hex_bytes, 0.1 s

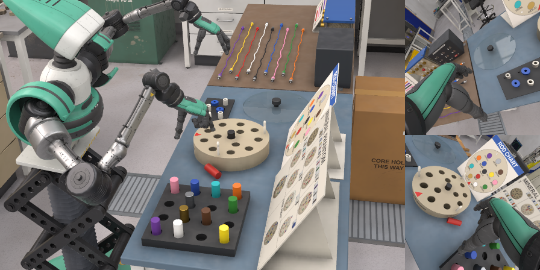R -66 874 1470, 1 100 0, 95 -1 31, 67, tips 15 -9 124, 15 101 125, 6 44 75, -10 40 66, -21 39 59. L -11 858 2028, 0 100 0, -100 0 7, 96, tips 15 12 123, 21 -106 124, 4 -106 125, -13 -107 122, -28 -104 102. Base. Camera 1039, -3 52 86, 100 5 0

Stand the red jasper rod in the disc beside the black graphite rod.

7C486D87A7BD80B74A7A98058117FE80D7DE803800800800800800800800800800800800800800800800000800800800800800800800800800800800800800800800800800800
